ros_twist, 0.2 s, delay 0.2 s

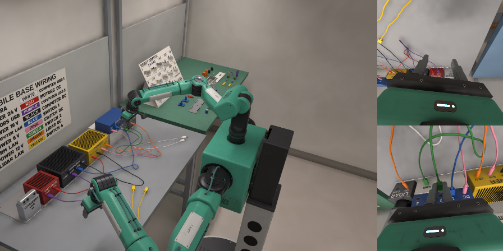R 735 -209 118, 30 0 -95, 0 100 0, 14. L 470 451 174, 38 -14 -91, 34 94 0, 60. Base. Camera -148 1190 1178, 28 -80 -53, -92 -39 9

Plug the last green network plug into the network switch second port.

right_twist: {linear: {x: 0.038, y: -0.020, z: -0.007}, angular: {x: -0.01, y: -0.06, z: 0.00}}
right_gripper: {position: 0.000}
left_twist: {linear: {x: 0.000, y: 0.000, z: 0.000}, angular: {x: 0.00, y: 0.00, z: 0.00}}
left_gripper: {position: 0.060}
cmd_vel: {linear: {x: 0.000, y: 0.000}, angular: {z: 0.00}}
